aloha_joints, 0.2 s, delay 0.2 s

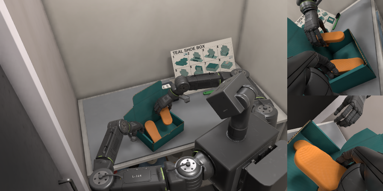R joints 81 37 -83 101 85 -53 -22, 533 -30 147, 21 -2 -98, 17 99 2, 51, tips 13 9 105, 17 72 106, 3 72 105, -11 72 102, -24 72 92. L joints 86 64 -91 110 109 -49 -35, 480 176 148, 3 -8 -100, -31 95 -9, 39, tips 12 -13 104, 17 -66 105, 3 -65 105, -10 -66 102, -23 -68 92. Torso joints 728. Base. Camera -301 579 1203, 64 -38 -67, -57 -81 -9
[1.500, 1.121, -1.584, 1.917, 1.908, -0.862, -0.615, 0.49, 0.012, -0.013, 0.104, 0.017, -0.066, 0.105, 0.003, -0.065, 0.105, -0.010, -0.066, 0.102, -0.023, -0.068, 0.092, 1.420, 0.644, -1.456, 1.754, 1.481, -0.919, -0.382, 0.63, 0.013, 0.009, 0.105, 0.017, 0.072, 0.106, 0.003, 0.072, 0.105, -0.011, 0.072, 0.102, -0.024, 0.072, 0.092, 0.728, 0.000, 0.000, 0.000]

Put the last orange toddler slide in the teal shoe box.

[1.500, 1.121, -1.584, 1.917, 1.908, -0.862, -0.615, 0.49, 0.012, -0.014, 0.104, 0.017, -0.065, 0.105, 0.003, -0.065, 0.105, -0.010, -0.066, 0.101, -0.023, -0.067, 0.092, 1.398, 0.644, -1.458, 1.745, 1.489, -0.902, -0.416, 0.45, 0.012, 0.025, 0.102, 0.017, 0.063, 0.105, 0.004, 0.069, 0.105, -0.011, 0.071, 0.102, -0.023, 0.069, 0.092, 0.728, 0.000, 0.000, 0.000]
